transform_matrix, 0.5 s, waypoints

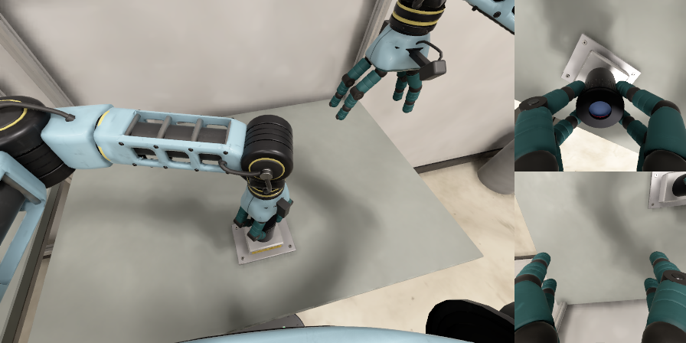R 463 -261 278, 0 0 -100, -5 100 0, 112, tips 19 -66 131, 19 66 131, -19 66 131, -19 -66 131. L 321 -42 110, -1 0 -100, 64 -77 -1, 33, tips 19 25 130, 19 -25 130, -19 -25 130, -19 24 130. Base. Camera 126 -9 556, 58 -6 -81, -10 -100 0
right matrix: -0.999 -0.055 0.001 0.463 -0.055 0.999 0.003 -0.261 -0.001 0.003 -1.000 0.278; gripper: 0.112; thumb: 0.019 -0.066 0.131; index: 0.019 0.066 0.131; middle: -0.019 0.066 0.131; ring: -0.019 -0.066 0.131
left matrix: 0.771 0.637 -0.007 0.321 0.637 -0.771 0.003 -0.042 -0.003 -0.006 -1.000 0.110; gripper: 0.033; thumb: 0.019 0.025 0.130; index: 0.019 -0.025 0.130; middle: -0.019 -0.025 0.130; ring: -0.019 0.024 0.130
base: 0.000 0.000 0.000

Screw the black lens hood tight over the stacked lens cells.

right matrix: -0.999 -0.054 0.001 0.463 -0.054 0.999 0.002 -0.261 -0.001 0.002 -1.000 0.278
left matrix: 0.796 -0.605 -0.006 0.321 -0.605 -0.796 0.008 -0.042 -0.009 -0.003 -1.000 0.110; gripper: 0.019; thumb: 0.019 0.003 0.122; index: 0.019 0.008 0.116; middle: -0.019 0.009 0.115; ring: -0.019 -0.008 0.116
